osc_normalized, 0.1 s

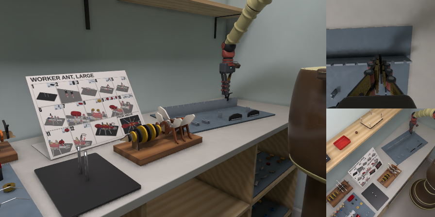R 768 -52 107, 0 0 -100, 18 -98 0, 5. Base. Camera -431 849 338, 90 -36 -23, -37 -93 0

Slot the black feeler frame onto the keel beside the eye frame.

[0.000, -0.002, 0.031, 0.000, 0.000, 0.000, 1.00, 0.000, 0.000, 0.000]
